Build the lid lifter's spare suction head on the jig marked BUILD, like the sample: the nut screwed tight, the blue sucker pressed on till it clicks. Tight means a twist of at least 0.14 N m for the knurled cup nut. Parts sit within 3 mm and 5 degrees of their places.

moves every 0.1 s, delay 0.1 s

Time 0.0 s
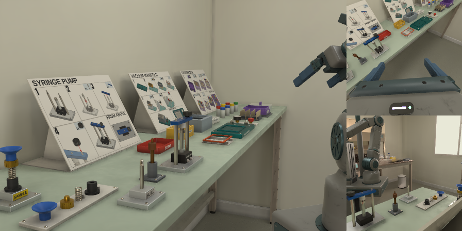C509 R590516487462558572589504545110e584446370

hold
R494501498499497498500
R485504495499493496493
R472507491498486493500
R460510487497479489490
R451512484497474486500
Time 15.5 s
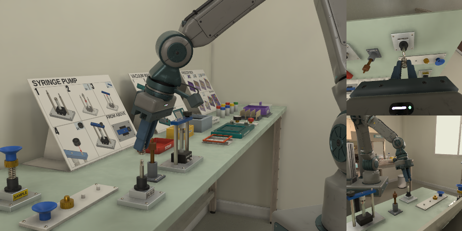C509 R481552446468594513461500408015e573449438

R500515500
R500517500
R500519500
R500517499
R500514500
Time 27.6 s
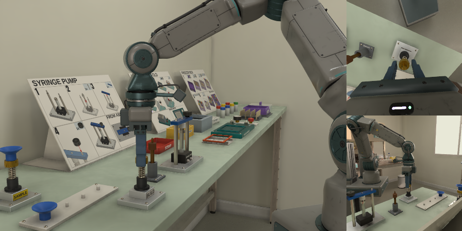C509 R482559446500600500528500404040e562466462

R499501500500441500500e503523525
R500501499500441500500
R500501500500441499500e501526524
R500500500500441499500
R500500500500441500500e500526521
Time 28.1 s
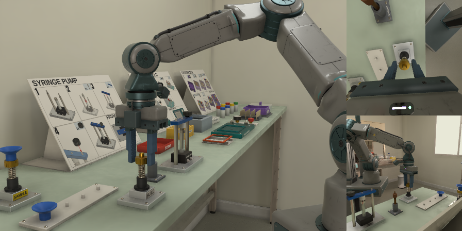C509 R482559446500600500597500475040e563478474

R500500500500441500500
R500501499500441500500e499526517
R499501499500440500500
R500500499500440500500e498526515
R501500500500446500500
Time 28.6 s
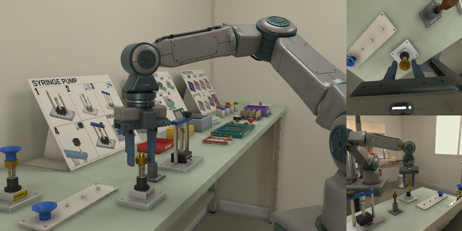C509 R481559446500600500577500563040e562488480

R500501500500455500500
R500501500500470500500
R500499499500485500500
hold
hold
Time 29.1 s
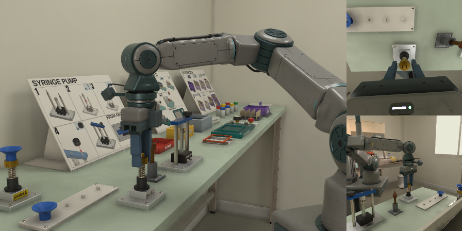C509 R482559446499600500531500595040e562495484

R500500500500501500484
hold
hold
hold
R500500499500510500495e499499499
R500500499500529500500
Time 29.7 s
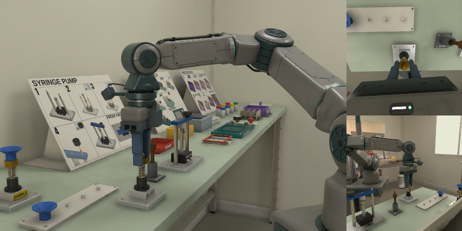C509 R482559446499600500532500595028e562495484

R500500499500545500500
R500500499500554500500e502479489
R500500499500558500500
R500500500500560500500e501477486
R500500500500560500500
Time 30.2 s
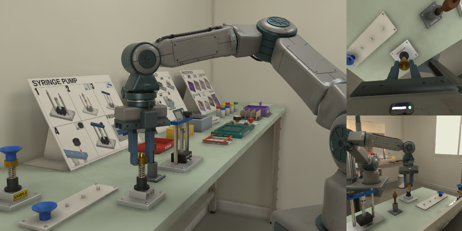C509 R482559446500600500592500539028e563484479

R500500500500559500500
R500500500500559500500e500476481
R500500500500559500500
R500500500500559500500e498478479
R500500500501559500500
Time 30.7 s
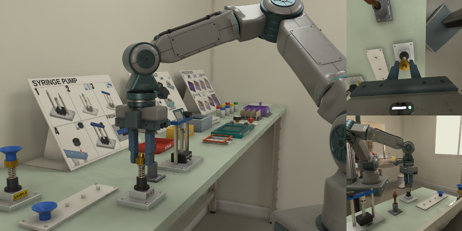C509 R482559446500600499586500449028e563474471

R500499500501559500500e496479476
R499499500500560500500
R499499500500560500500
R499499500500559500500e495482475
R500499500501559500500
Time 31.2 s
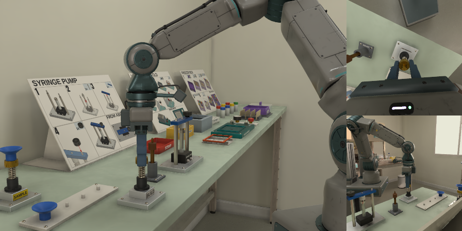C509 R482559446500600499499499400028e561463458

R500499500501559500500e495486477
R500499500500559500500
R500499500500559500500
R500499500501559500500e494489478
R500499500501559500500
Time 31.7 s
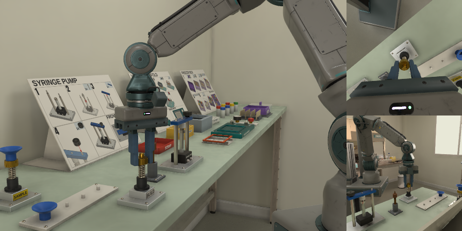C509 R482559446500600499414500449028e558456447

R500499500500559500500
R500499500500560500500e495494482
R500499500501560500500
R500499500501559500500
R500499500500554500500e496496487
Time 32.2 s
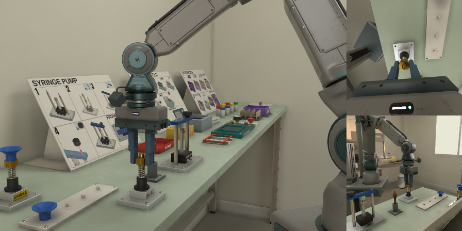C509 R482559446500600500418500558028e554452435

R500498500500545500500
R500498500500530500500
R500498500501515500500
hold
R500498500500500500500
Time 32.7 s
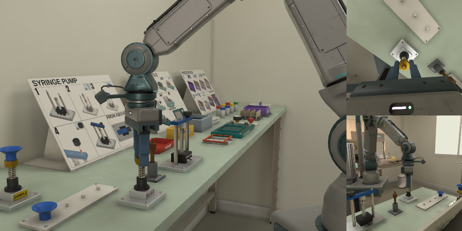C509 R482559446500600500462500592028e553452432

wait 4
R500497500
hold
hold
R500496500500500500515
R500496500500500500513
hold
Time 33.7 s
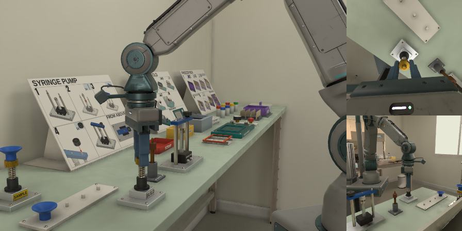C509 R482559446500600499462501592028e553452432

hold
R501502500500490500500
R501501500500471500500e503502509
R501500500500454500500
R500500500500446500500
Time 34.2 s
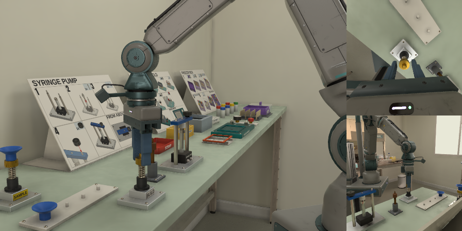C509 R482559446500600500447500585041e554452433

R500501500500442500500e505505516
R500501500500441500500
R500500501499441500500e506507520
R500500500500441499500
R500500500500441499500e506509521
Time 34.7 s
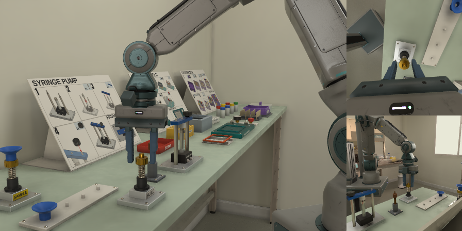C509 R482559446499600500400499501041e557454441

R500500500500441500500
R500500500499441500500e507512524
R500500500500441500500
R500500500500441500500e505515525
R500500500500441500500
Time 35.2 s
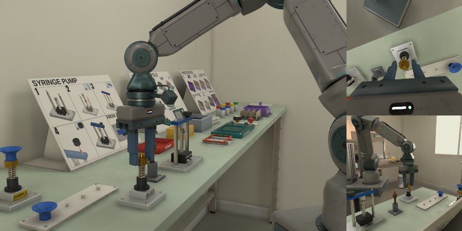C509 R482559446500600500448499415041e560459452

R500501500500441500500e505519527
R500501500500441499500
R500501500500441499500e503522526
R500500500500441500500
R500500499500440500500e503523524
